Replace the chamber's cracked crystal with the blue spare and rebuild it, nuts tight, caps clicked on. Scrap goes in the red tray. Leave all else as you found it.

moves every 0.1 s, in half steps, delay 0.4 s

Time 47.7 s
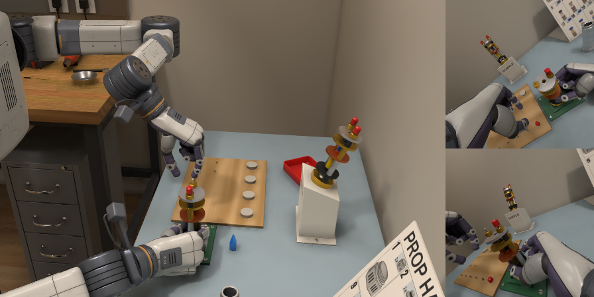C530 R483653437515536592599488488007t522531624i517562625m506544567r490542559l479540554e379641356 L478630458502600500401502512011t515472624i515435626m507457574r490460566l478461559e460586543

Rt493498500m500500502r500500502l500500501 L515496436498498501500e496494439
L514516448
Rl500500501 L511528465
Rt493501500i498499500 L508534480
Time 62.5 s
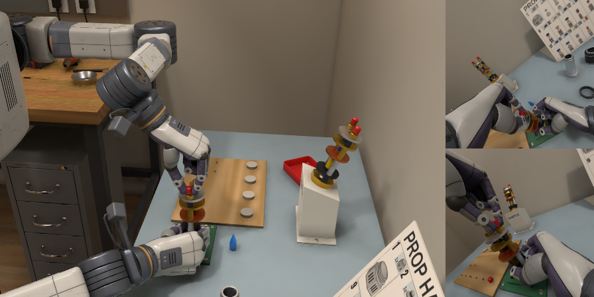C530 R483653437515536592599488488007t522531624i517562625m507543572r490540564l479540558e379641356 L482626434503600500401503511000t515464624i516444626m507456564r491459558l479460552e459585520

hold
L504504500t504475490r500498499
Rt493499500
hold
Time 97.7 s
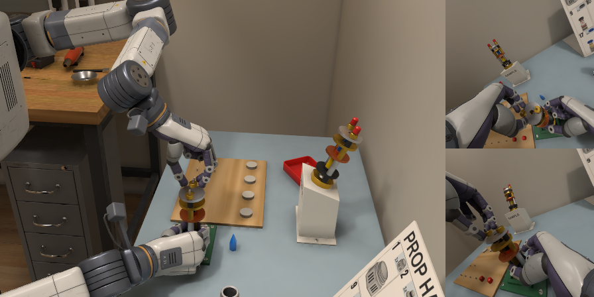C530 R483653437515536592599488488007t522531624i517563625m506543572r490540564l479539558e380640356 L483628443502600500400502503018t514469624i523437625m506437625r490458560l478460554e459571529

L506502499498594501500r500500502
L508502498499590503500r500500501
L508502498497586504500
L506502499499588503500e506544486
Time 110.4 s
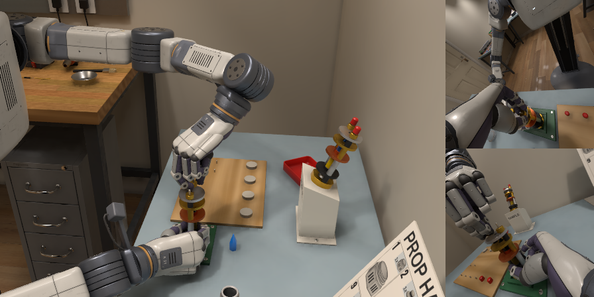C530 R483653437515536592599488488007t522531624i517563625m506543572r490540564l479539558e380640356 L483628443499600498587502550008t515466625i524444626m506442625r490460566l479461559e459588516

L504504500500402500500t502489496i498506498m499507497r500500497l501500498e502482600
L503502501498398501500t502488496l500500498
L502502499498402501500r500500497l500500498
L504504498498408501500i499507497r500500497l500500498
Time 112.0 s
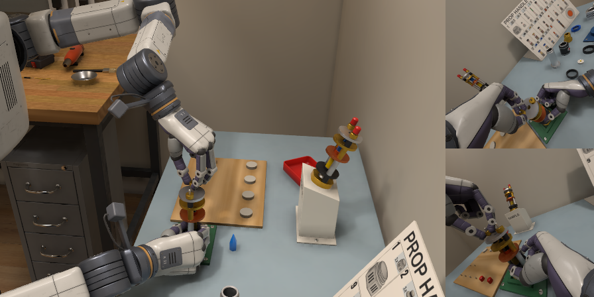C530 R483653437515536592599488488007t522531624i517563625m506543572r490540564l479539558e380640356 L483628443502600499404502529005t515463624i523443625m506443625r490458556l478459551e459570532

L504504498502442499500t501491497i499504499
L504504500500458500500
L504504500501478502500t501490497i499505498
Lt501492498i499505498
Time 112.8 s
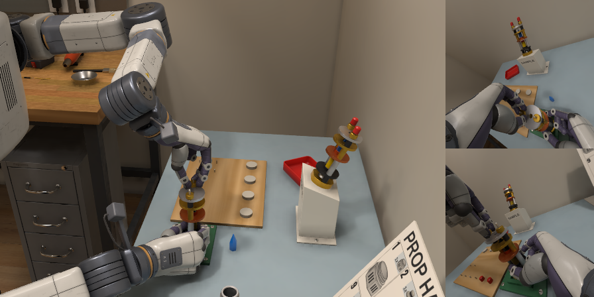C530 R483653437515536592599488488007t522530624i517563625m506543572r490540564l479539558e380640356 L483628443502600501419502442006t515464624i524444625m506443625r490458556l478459551e456574510

L504500500500520500500t500501500i500499500m500499500
L503498501500538500500t500503500i500497500m500496500
L503498501500560500500t500504500i500496500m500496500
L503500501498580501500
L504500500499596503500m500498500
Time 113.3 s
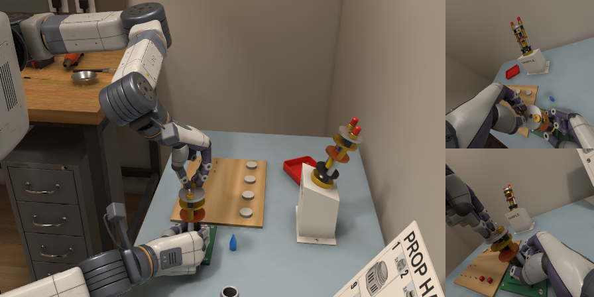C530 R483653437515536592599488488007t522530624i517563625m506543572r490540564l479539558e380640356 L483628443502600502417502444007t515465625i524443625m506442625r490458556l478459551e457574511

L505502502501608502500i500499500r500502503l501502503e508504604
L505502502500610500500i500499500r500502506l501502505
L505504502498612501500r500501505l500501504e498514598
L504504500498604501500r500500503l500501502
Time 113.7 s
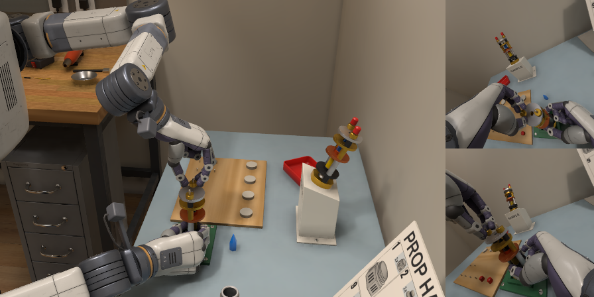C530 R483653437515536592599488488007t522531624i517563625m506543572r490540564l479539558e380640356 L483627443502600500401502486014t515469625i524439625m506439625r490458556l478459551e459573525

L506502499498598501500r500500502l500500502e495514556
L506502499498594501500r500500502
L508502498498588501500r500500502
L507504501498588501500r500500502l500500502
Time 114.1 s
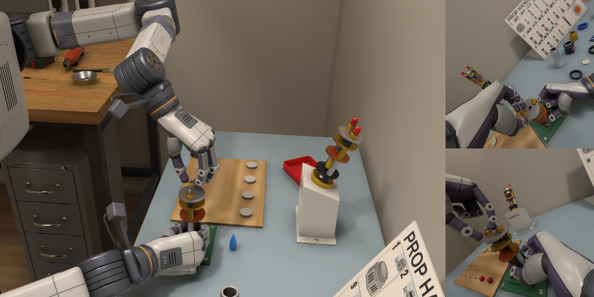C530 R483653437515536592599488488007t522530624i517563625m506543572r490540564l479539558e380640356 L483628444502600500418501557016t515469625i524438625m506438625r490459561l478460555e459575543

L506502499498590501500r500500502e505538484
L506504499500590500500r500500502
L507502496500596500500l501500501
L505504497501602502500l501500501
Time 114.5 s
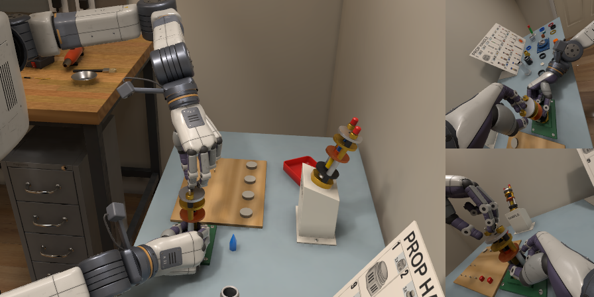C530 R483653437515536592599488488007t522531624i517563625m506543572r490540564l479539558e380640356 L483627443501600499467502594016t515469625i524438625m506438625r490459563l478461557e459581547

L505504497500606500500e505514399
L505506497500600500500
L505506497500586500500t500494500i500505500m500505500
L505504497500564500500e490484415
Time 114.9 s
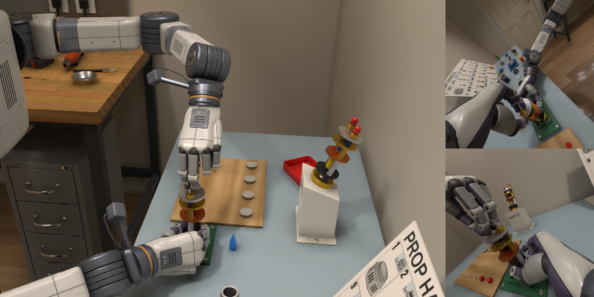C530 R483653437515536592599488488007t522531624i517563625m506543572r490540564l479539558e379639356 L484627444500600498529502596016t515469625i524438625m506438625r490459565l479461559e460589537

L504506498502542499500t500494500i500506500m500505500
L504504500502520499500t500499500i500506500m500505500
L504506500502498499500t500496498i499502499m500501499
L506504499500480500500t501490496i499503498m500502498r500500499l500500499
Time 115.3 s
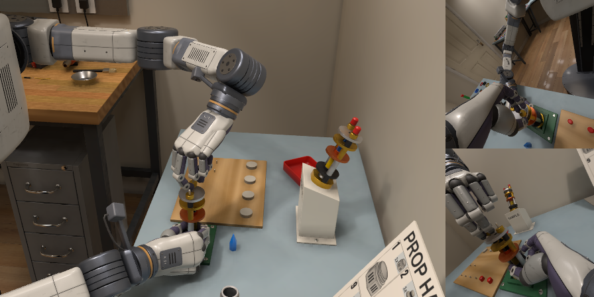C530 R483653437515536592599488489007t522530624i517563625m506543572r490540564l479539558e380640356 L484628443498600498581503559012t515467625i524440626m506440625r490459566l479461559e459588518

L505504502500460500500t501487496m500503498r500500497l500500497e512500554
L504504500500444500500t501489497l501500497
L504502500500424500500i499504499r500500497
L503504501500408500500m500505498r500500497l501499498
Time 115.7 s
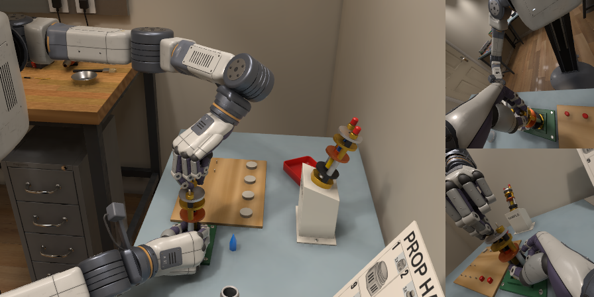C530 R483653437515536592599488488007t522531624i517563625m506543572r490540564l479539558e380640356 L483628443499600499586502551007t515465625i524444626m506443625r490459566l479461559e459588516

L503504501500400500500i498505498l500500498e499482599
L502502499498398501500
L504502498498404501500t502489497i498506498m499507497r500500497l500500498e490442564
L504504498498412501500t502488496i499507498l500499498
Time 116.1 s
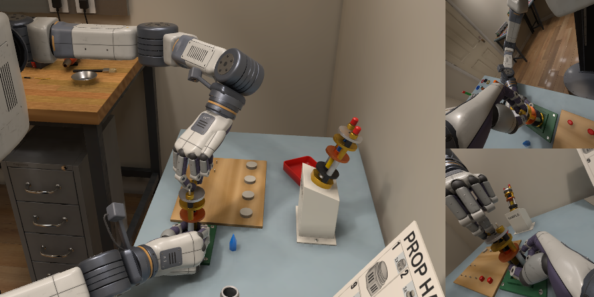C530 R483653437515536592599488488007t522531624i517563625m506543572r490540564l479539558e380640356 L484628443500600499558501581006t515463624i524443625m506442625r490459562l479461556e460588533

L504502498498416501500l500499498
L504504498498418501500r500499498l500499498
L504504498501418502500e497470490
L503504496501416502500e504500478
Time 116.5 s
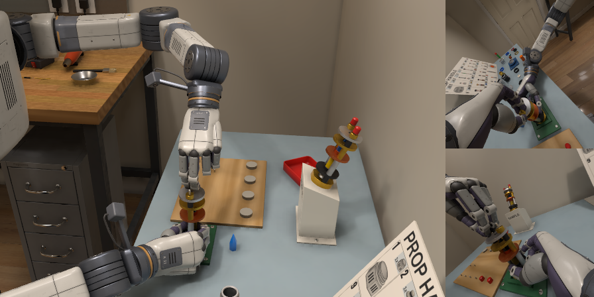C530 R483653437515536592599488488007t522531624i517563625m506543572r490540564l479539558e380640356 L483628444501600498495502600005t515463624i524443625m506442625r490460560l479460554e459578546

L505504497501408502500r499499499l500499499
L505504497500398500500
L504504495500394500500e500474417
L505504497500394500500r500499499
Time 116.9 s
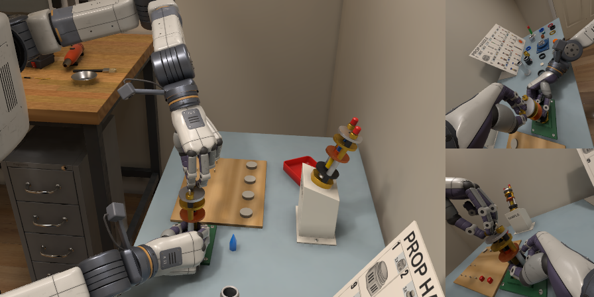C530 R483653437515536592599488488007t522531624i517563625m506543572r490540564l479539558e380640356 L483628444501600499443502582005t515463624i524443626m506442625r490459557l478459552e458571545

L505504497500394500500
L505504497500398500500e490498402
L505502497500410500500
L505502497500426500500e494532431
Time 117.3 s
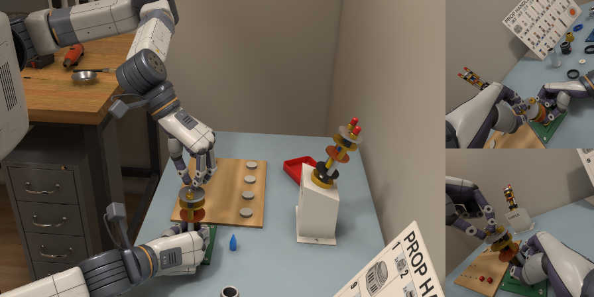C530 R483653437515536592599488488007t522531624i517563625m506543572r490540564l479539558e380640356 L483628443502600500404502528005t515463624i524443625m506443625r490458556l478458551e458568531

L505504497501442502500
L504504500501462502500
L504504500503480501500
hold
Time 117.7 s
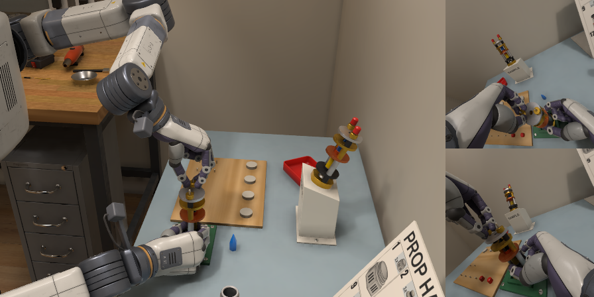C530 R483653437515536592599488488007t522531624i517563625m506543572r490540564l479539558e380640356 L483628443502600500407502462005t515463624i524443625m506443625r490457556l478458551e457570514

hold
L504502500498502501500t501489497m500505498
L504502500498506501500t500495499i499503499m500502499
L504500500500520500500t500501500i500499500m500499500
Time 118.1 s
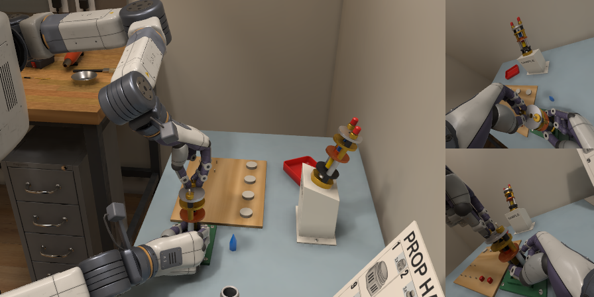C530 R483653437515536592599488488007t522531624i517563625m506543572r490540564l479539558e380640356 L483628443502600502419502442005t515463624i524444625m506443625r490457556l478458551e456573509

L504500500500538500500t500502500i500497500m500497500
L504498500500560500500t500504500i500495500m500495500
L505498502500580500500e511486575
L504500503500596500500
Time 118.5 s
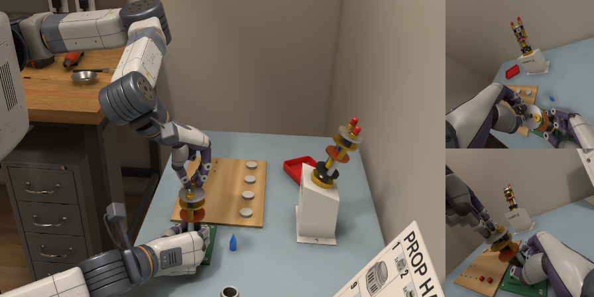C530 R483653437515536592599488488007t522530624i517563625m506543572r490540564l479539558e380640356 L483628443502600501417502444006t515464625i524443625m506443625r490457556l478458551e456572511

L504502503501606502500m500499500r500501502l500501502
L503504501499612503500r500501504l500501503e504514606
L504504500498612501500r500503505l501503504
L505502502498606501500t500501500r500501506l501501505e496520581
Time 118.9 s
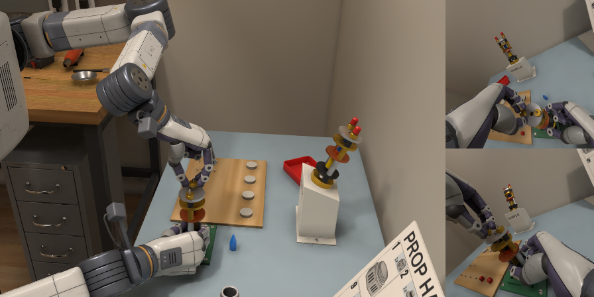C530 R483653437515536592599488488007t522531624i517563625m506543572r490540564l479539558e380640356 L483627443502600501401502485014t515468625i524438626m506438625r490457556l478458551e458570524

L507502501498600501500r500500504e494512559
L508502498498592501500m501500500r500500504l500500503
L508504498498588501500r500500502l500501502
L506504499499588503500r500500502l500500502
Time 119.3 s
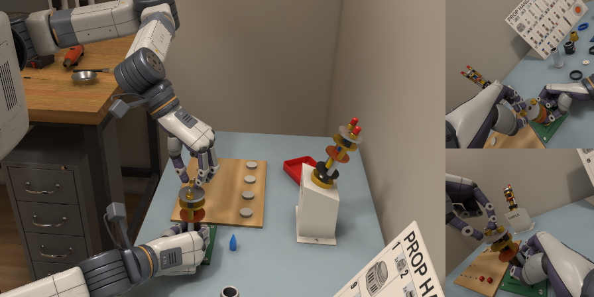C530 R483653437515536592599488488007t522531624i517563625m506543572r490540564l479539558e380640356 L483627443502600500418502557015t515468625i524438626m506437625r490460560l478461554e459574543

L506504499501588502500e506542481
L505502497500590500500r500500501
L505502497500594500500l501500501
L506504499500602500500e506534423
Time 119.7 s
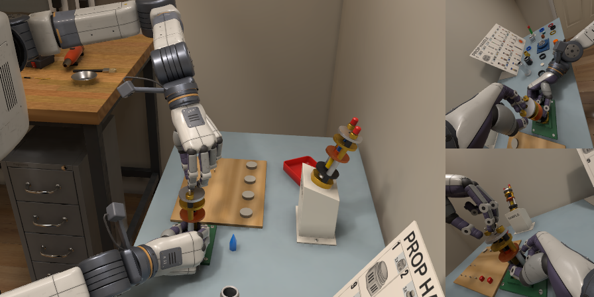C530 R483653437515536592599488488007t522531624i517563625m506543572r490540564l479539558e380640356 L483627444501600498467502595016t515469625i524438626m507437625r490460565l478461558e459579547

L505506497500606500500
L505504497498602501500
L504508495500584500500t500494500i499506500m500505500
L505508497500564500500e490488418
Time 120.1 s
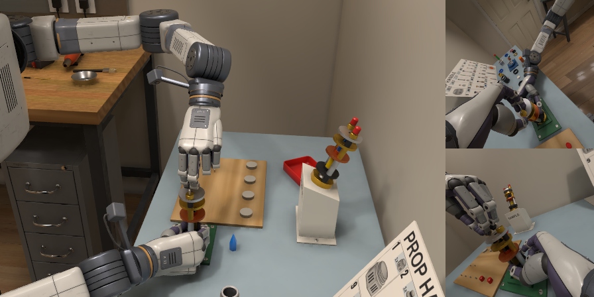C530 R483653437515536592599488488007t522531624i517563625m506543572r490540564l479539558e380640355 L483627444500600499529501596016t515469625i524438626m507437625r490460566l479461559e460587537

L504506498502542499500t500494500i500506500m500505500e492482444
L504504500502520499500t500499499m500505500
L506504499502498499500t501495498i500503499m500501499
L505504502500480500500t501489496i499505498m499503498r500500498l500500498
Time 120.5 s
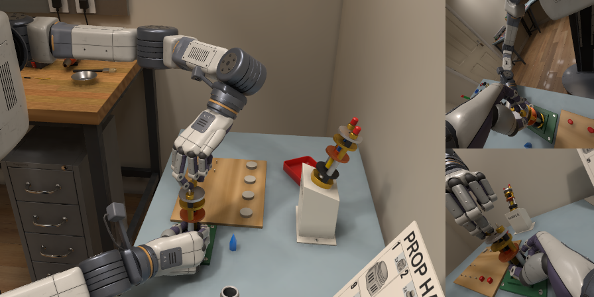C530 R483653437515536592599488488007t522530624i517563625m506543572r490540564l479539558e380640356 L484628443498600498581503559011t515467625i524440626m507440625r490460566l479461560e459588518

L505504502500460500500t501488497r500500497
L504504500500444500500t501490497m499504498l501500497e510504573
L504504500500426500500r500500497l501500497
L504502500500410500500i498505498r500500497e502488602
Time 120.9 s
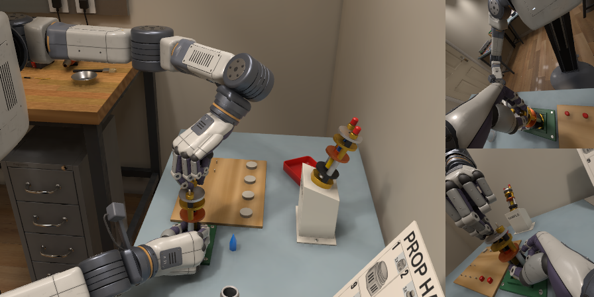C530 R483653437515536592599488488007t522531624i517563625m506543572r490540564l479539558e380640356 L484628443499600499586502551007t515465624i524443626m507442625r490460566l479461560e459587517

L503504501498400501500l500500498
L502502499498398501500t502491497r500500497l500500498
L504502498498404501500t502489497i498508497m500505498l500500498e490446564
L504502498498410501500t502488496r500499497l500499498
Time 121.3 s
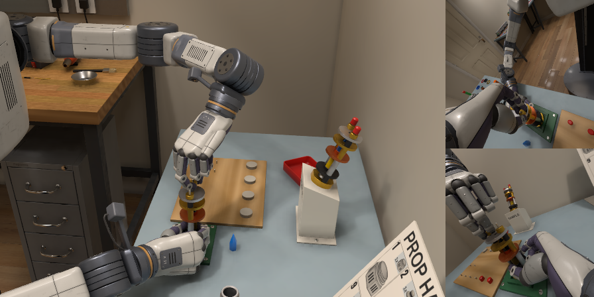C530 R483653437515536592599488488007t522531624i517563625m506543572r490540564l479539558e380640356 L484628443500600499564501577005t514463624i524443626m506442625r490460563l479461557e460587528

L504502498498416501500l500499498
L504504498499418503500t502489497i499507498r500499498
L504504498501420502500t502488496i498508497l500499498e495466487
L504504498501416502500r499499499e504508478
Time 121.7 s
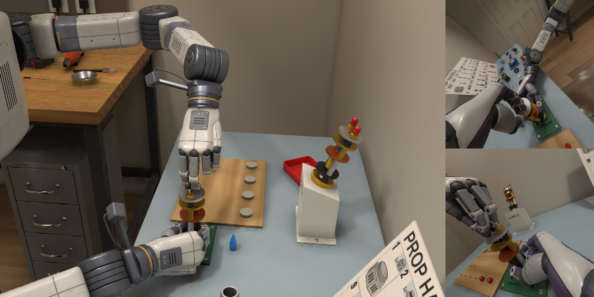C530 R483653437515536592599488488007t522531624i517563625m506543572r490540564l479539558e380639356 L483628444501600499495501600005t514463624i524443626m506442625r490460559l479461554e459577546

L505504497500408500500t502489496m500506497r499499499l500499499e509520460
L505504497500398500500
L504502495500394500500
L505502497500394500500e498482409
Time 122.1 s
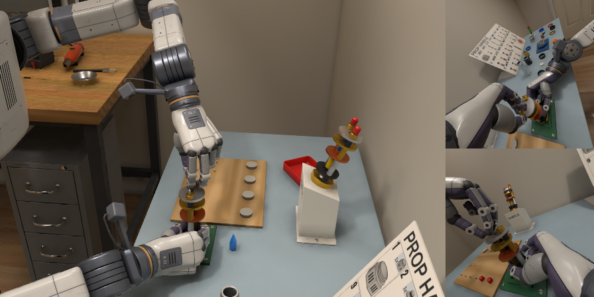C530 R483653437515536592599488488007t522531624i517563625m506543572r490540564l479539558e380640356 L483628444501600499443502582005t514463624i524443626m506442625r490459557l478459552e458570545

L505502497500396500500
L505502497500398500500
L505504497500410500500
L505502497500426500500e492526432
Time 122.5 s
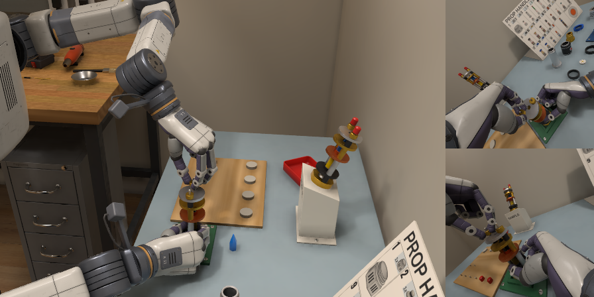C530 R483653437515536592599488488007t522531624i517563625m506543572r490540564l479539558e380640356 L483628443502600499406502535005t514463624i524443625m506443624r490458556l478459551e459570536

L504502500503444501500
L504504500501460502500
L504504498501480502500
hold
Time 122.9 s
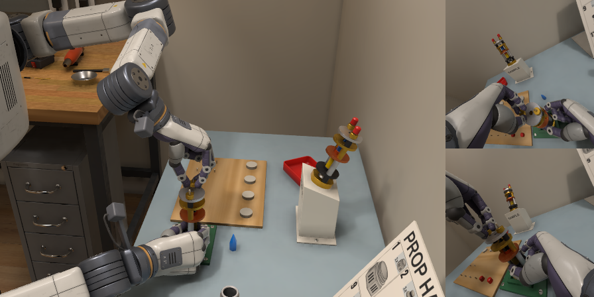C530 R483653437515536592599488488007t522531624i517563625m506543572r490540564l479539558e380640356 L483628443502600500407502463005t514464624i523444625m506443624r490458556l478459551e457572515

L504502500
hold
Lt502489497i499507498m500504499r500499499
L504502500500502500500t501495499i500503499m500502499r500499500
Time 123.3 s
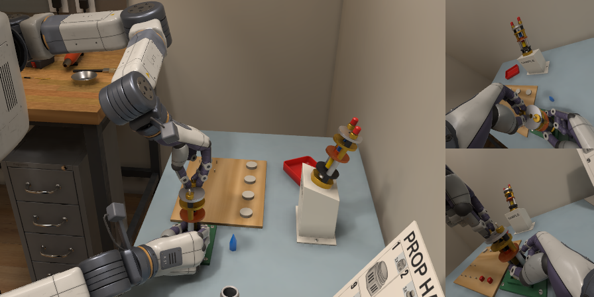C530 R483653437515536592599488488007t522530624i517563625m506543572r490540564l479539558e380640356 L483628443501600501419502442005t514463624i523444625m506443624r490458556l478459551e456574510

L504502500500504500500t500501500i500499500m500499500r500501500
L504502500500516500500t500503500i499497500m500497500r500501500
L504500500500530500500t500504500i500496500m500496500
L504498500500552500500i500497500
L504498500500574500500m500499500
L504500500500594500500i500498500r500501502l500501504
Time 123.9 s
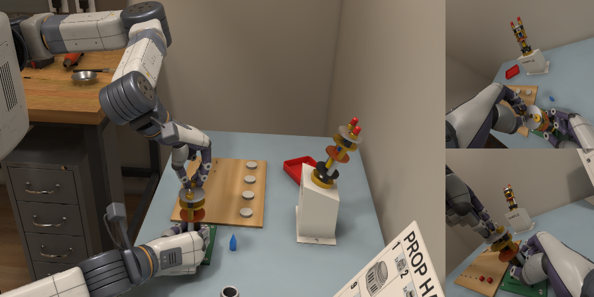C530 R483653437515536592599488488007t522531624i517563625m506543572r490540564l479539558e380640356 L483628443502600501418502443007t514465624i524443626m506442625r490458556l478458551e457574511

L504502503500604500500m500499500r500501506l500501503e509498601
L504504503500608500500t501501500r500501505l501502506
L504502503499610503500l500501503
L504502500499606503500r500500502l500500503e497522582
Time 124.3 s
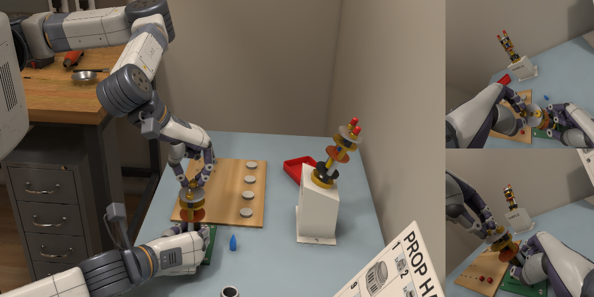C530 R483653437515536592599488488007t522531624i517563625m506543572r490540564l479539558e380640356 L483627443502600501402502481014t514468624i524439626m506439625r490459556l478458551e459572523

L507502501498600501500r500500502l500500502e494510564
L508502498498594501500m500500501r500500502
L508502498498590501500r500500502
L506504499498586501500r500500502l501500501
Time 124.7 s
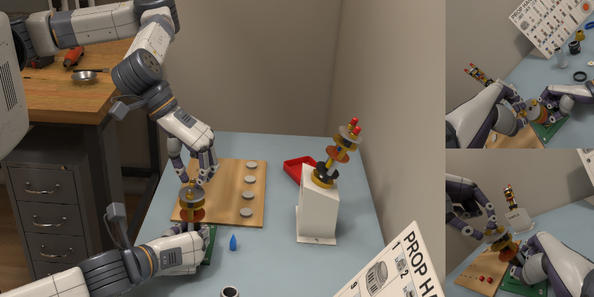C530 R483653437515536592599488488007t522531624i517563625m506543572r490540564l479539558e380640356 L483627443502600500415501553016t515469624i524438626m506438625r490460562l478461556e459575542

L507504501498588501500r500500502e504540491
L506504499500590500500l501500501
L507502496500594500500
L505504497501602502500
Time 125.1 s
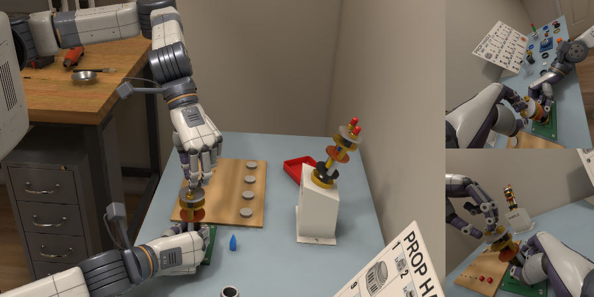C530 R483653437515536592599488488007t522531624i517563625m506543572r490540564l479539558e380639356 L483627443501600499463502593016t515469624i524438626m506438626r490460564l478461558e459580548

L505504497501606502500e503518404
L505506497500602500500
L505506497499590498500t500495500i500505500m500506500
L504506498500572500500
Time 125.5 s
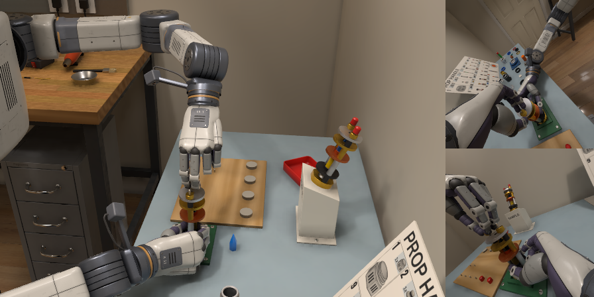C530 R483653437515536592599488488007t522531624i517563625m506543572r490540564l479539558e380639356 L484627444500600498524502597016t515469624i524438626m506438626r490460566l479461559e460588538

L504506498502550499500t500495500i500506500m500506500e491484433
L506504499502524499500t500499500i500506500m500506500
L506504499502504499500t500501500m500501499
L507506501500484500500t500494498i499503499m500503498
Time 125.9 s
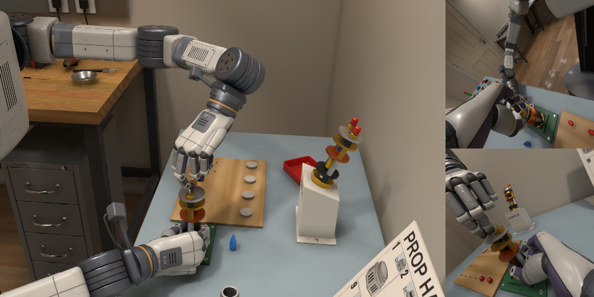C530 R483653437515536592599488488007t522530624i517563625m506543572r490540564l479539558e380639356 L484628443498600498579503561012t515467624i524440626m506440626r490460566l479461559e459589518

L507506501500466500500t500488497i498504498m500504497r500500498l500500498
L505504502500448500500t501485495i498505497m500506497r500500497e510504573
L505504502500432500500i498506497m500507497l501500497
L504504500500412500500t501488496i499507497r500500497e507492602
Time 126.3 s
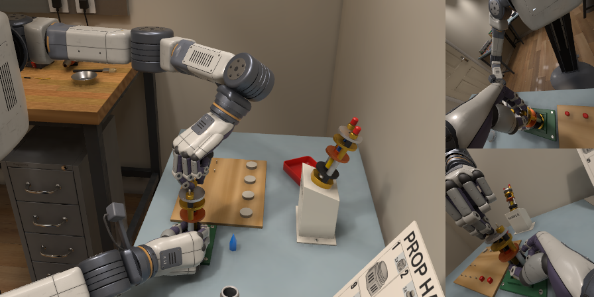C530 R483653437515536592599488488007t522531624i517563625m506543572r490540564l479539558e380640356 L483628443498600499587502549008t515467625i524444626m506444626r490460566l479461559e459587515

L504504500500400500500r500500497l501500498
L503504501498396501500m499507497l500500498
L503504501498400501500r500500497l500500498e491452574
L502504499498408501500
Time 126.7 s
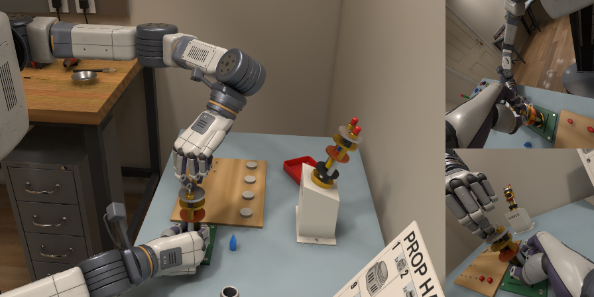C530 R483653437515536592599488488007t522531624i517563625m506543572r490540564l479539558e380640356 L484628443499600499563501578005t515463624i524443626m507443626r490460563l479461557e460587531

L504502498498416501500r500499497l500499498
L504504498498420501500
L504504498500418500500e494454492
L504504498501418502500r500499498l500499498e501486479
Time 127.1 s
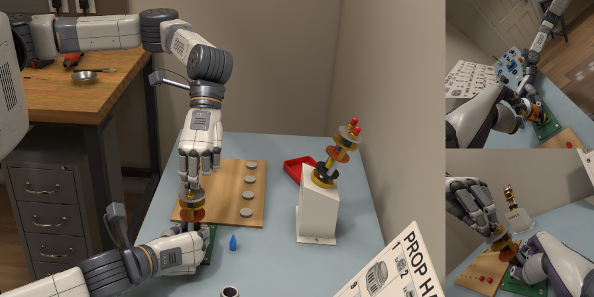C530 R483653437515536592599488488007t522531624i517563625m506543572r490540564l479539558e380640356 L483628444500600499499501600005t515463624i524443625m506444626r490460560l479460554e459579546

L504504498501410502500
L504502498498402501500
L503502496500396500500t502489496r499498499
L504502495500394500500
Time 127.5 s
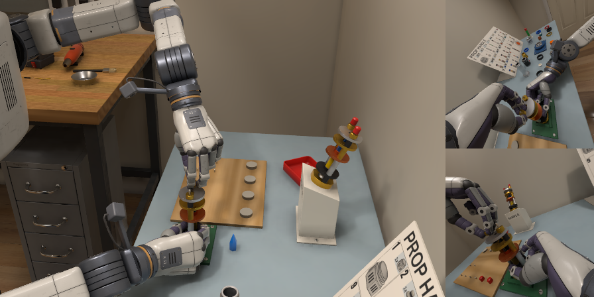C530 R483653437515536592599488488007t522531624i517563625m506543572r490540564l479539558e380640356 L483628443502600498452502588005t515463624i524443625m506444625r490459558l479459553e457570547

L504500495500396500500e495484402
L504500495500396500500
L504500495500406500500
L504500495501418502500e493532425
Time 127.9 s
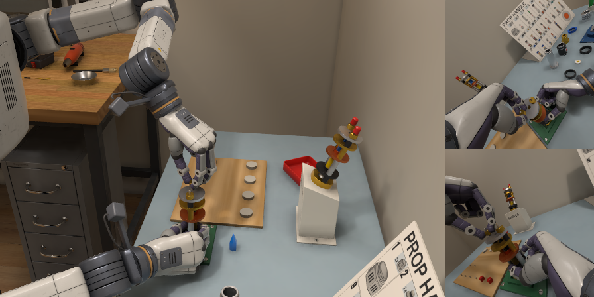C530 R483653437515536592599488488007t522531624i517563625m506543572r490540564l479539558e380640356 L483628443502600499405502532005t515464624i524444625m506444625r490458556l478459551e458567532

L505498497501438502500
L505500497501454502500
L504498498500474500500
hold
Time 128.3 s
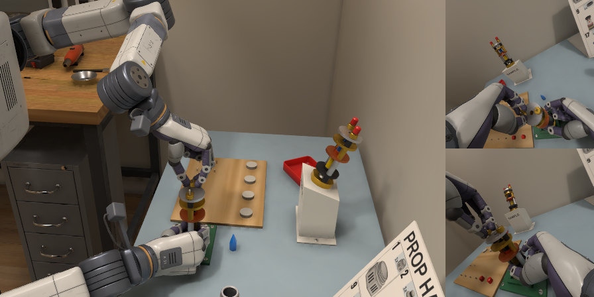C530 R483653437515536592599488488007t522531624i517563625m506543572r490540564l479539558e380640356 L483628443503600500406503466005t515464624i524444625m506444625r490457556l478459551e457569515

hold
L504502500
hold
hold
